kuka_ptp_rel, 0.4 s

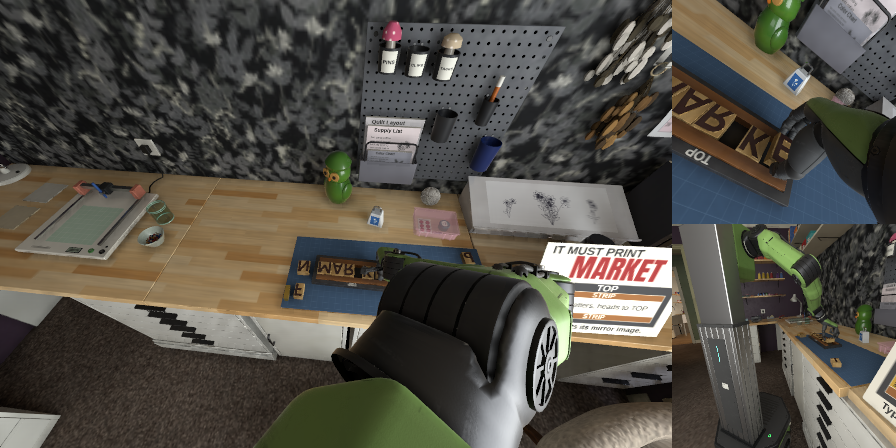R joints -36 48 102 -53 89, 273 -479 800, 0 0 -100, 57 -82 0, 45, tips 15 17 124, 24 77 125, 6 77 125, -10 43 56. Torso joints 804. Base. Head -48 50. Camera 102 -58 1555, 43 -48 -77, -74 -67 0

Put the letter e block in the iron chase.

PTP_REL {A1 0.00, A2 0.15, A3 0.25, A4 -0.25, A5 0.11}
GRIP(30.5)
SET_torso({t1 -8.3})
